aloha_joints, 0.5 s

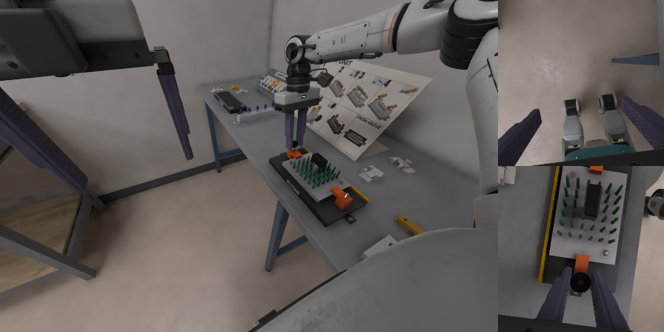R joints -51 142 34 72 -49 86 12, 492 -373 80, -20 0 -98, -1 100 0, 31. L joints 111 14 -68 90 -67 115 -94, 370 31 249, 0 0 -100, 0 -100 0, 128. Torso joints 280. Base. Head -26 43. Camera 144 -36 405, 66 -32 -68, -44 -90 0
[1.940, 0.241, -1.189, 1.574, -1.171, 2.009, -1.643, 1.00, -0.894, 2.471, 0.589, 1.253, -0.853, 1.508, 0.212, 0.24, 0.280, 0.000, 0.000, 0.000, -0.450, 0.749]

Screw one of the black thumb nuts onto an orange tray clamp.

[1.941, 0.240, -1.189, 1.571, -1.171, 2.010, -1.645, 1.00, -0.901, 2.454, 0.579, 1.230, -0.808, 1.502, 0.425, 0.00, 0.280, 0.000, 0.000, 0.000, -0.448, 0.749]
